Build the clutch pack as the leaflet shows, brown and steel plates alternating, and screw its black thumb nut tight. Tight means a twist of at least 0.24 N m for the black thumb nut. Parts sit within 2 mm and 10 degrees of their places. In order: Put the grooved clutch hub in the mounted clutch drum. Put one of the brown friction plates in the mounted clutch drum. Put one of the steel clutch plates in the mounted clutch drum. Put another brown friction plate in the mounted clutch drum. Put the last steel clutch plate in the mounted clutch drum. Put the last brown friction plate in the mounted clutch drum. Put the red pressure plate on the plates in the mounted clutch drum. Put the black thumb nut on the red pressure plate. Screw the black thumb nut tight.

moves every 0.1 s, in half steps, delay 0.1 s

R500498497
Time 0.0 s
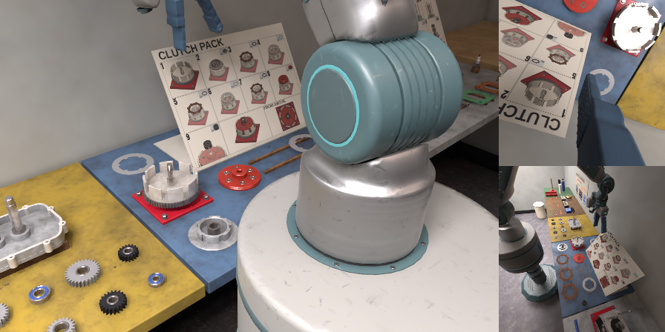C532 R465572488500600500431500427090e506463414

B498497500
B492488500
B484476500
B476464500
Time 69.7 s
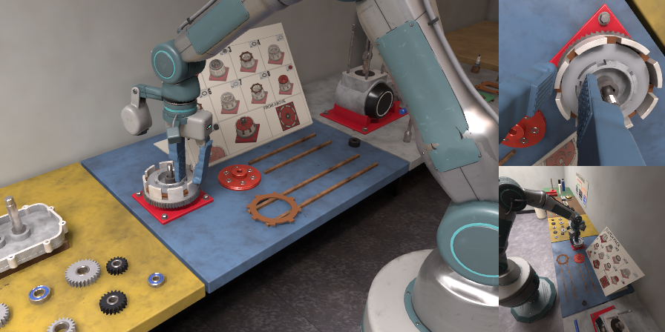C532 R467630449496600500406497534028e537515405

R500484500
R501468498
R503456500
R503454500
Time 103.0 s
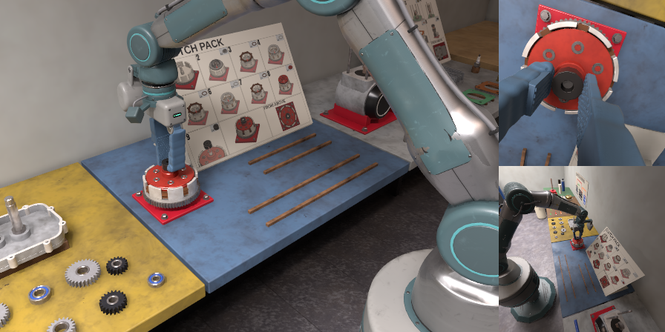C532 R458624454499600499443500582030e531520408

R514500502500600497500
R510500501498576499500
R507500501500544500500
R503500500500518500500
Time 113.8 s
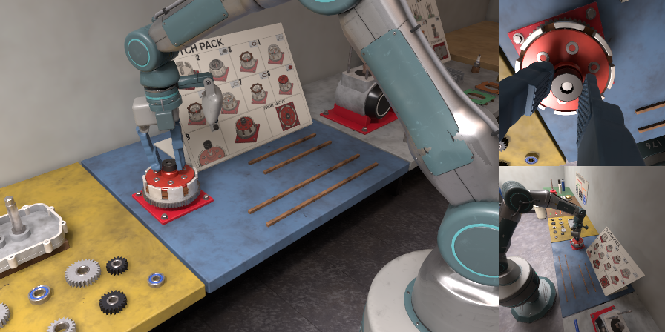C532 R464624451510599501599490504030e531519406

R494498485500626500500
R490498487500626500500
R488498490500626500500
R488498493500624500500
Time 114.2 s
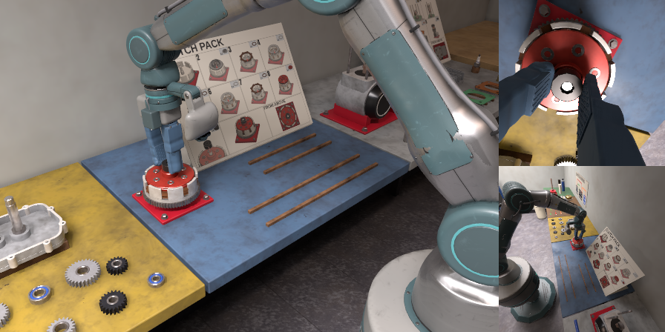C532 R462624448507599493567490427030e531519407

R485498496500624500500
R486498501499624502500
R486498504500626503500
R486498507502626501500
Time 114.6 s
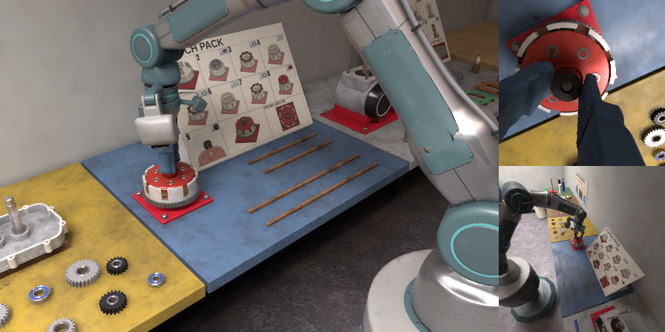C532 R459624447500599490488490401030e532519407

R490498509500624500500
R493498512500624500500
R496498515502624501500
R500498516502626501500
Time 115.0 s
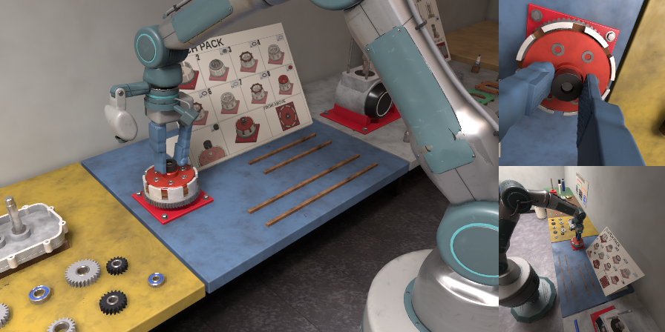C532 R456624449492600494417490446030e533518407

R504498517500626500500
R507498516500624500500
R510496516500624500500
R514496514500624500500
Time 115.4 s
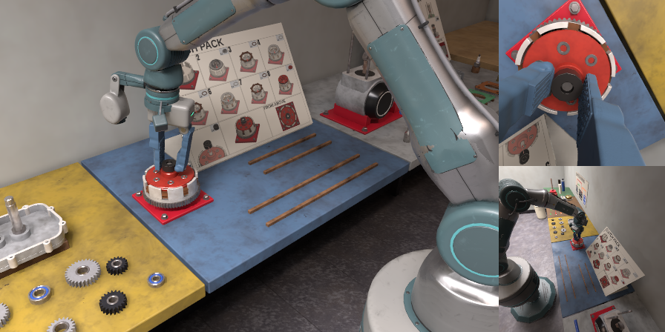C532 R456624452491600502405490529030e534517406

R517496511500626500500
R518496510501626498500
R519496505501622498500
R516496503501602498500
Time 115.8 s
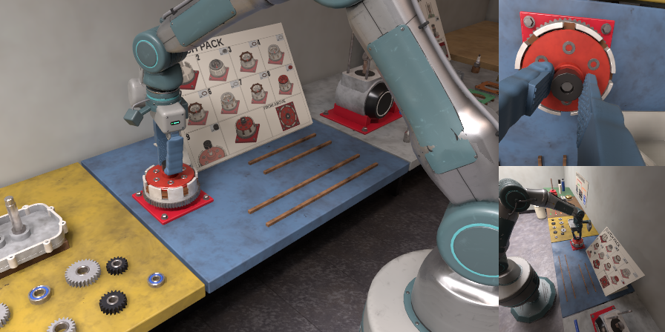C532 R458624455495600508461490592030e534517405

R513496500500578500500
R508496499500544500500
hold
hold
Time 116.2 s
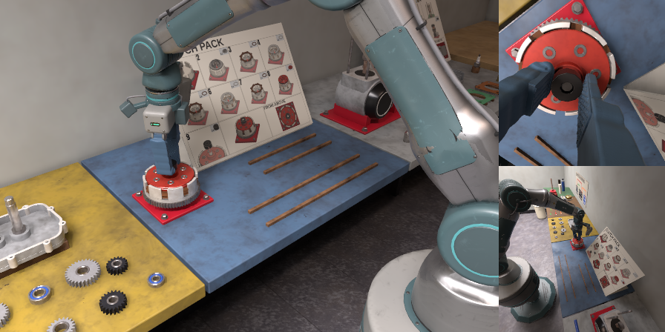C532 R460625455501600509516491598030e533517405

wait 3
R503494500
hold
hold
R503494503500500500515
R501492506500496500508
R498492506502474501500
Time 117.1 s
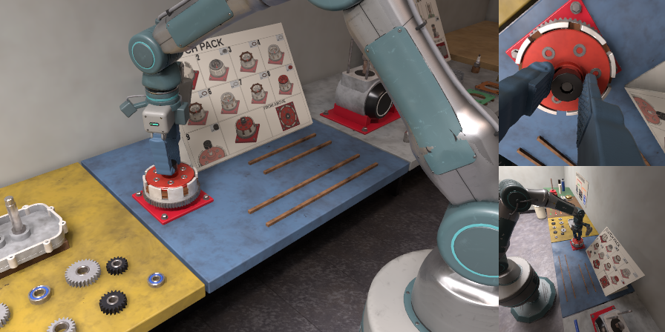C532 R460624455501600509517491598033e533517405

R495498503500446500500
R490500497500414500500
R484500494500390500500
R482498490502378501500
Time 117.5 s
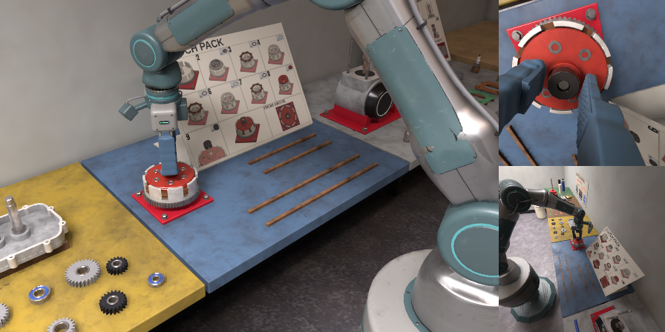C532 R458624456497600509474490596038e533517405

R485498487500376500500
R489498485499376502500
R494498482499376502500
R498496480499376502500
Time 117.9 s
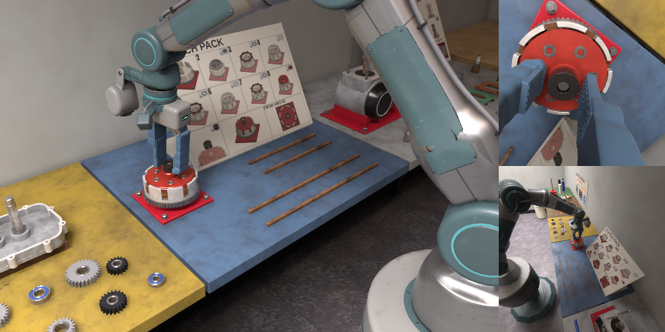C532 R455624453491600504410490542038e533517406

R502496478500376500500
R505498481500376500500
R508498481500376500500
R513498482497376500500
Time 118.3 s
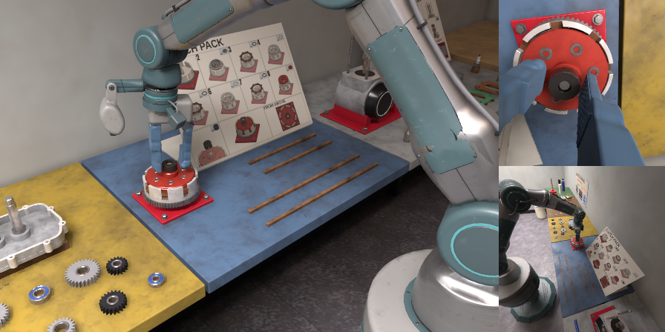C532 R455624449491600496409491459038e533517406

R517498483498374499500
R522498489500374500500
R522498492500376500500
R523496498498376499500
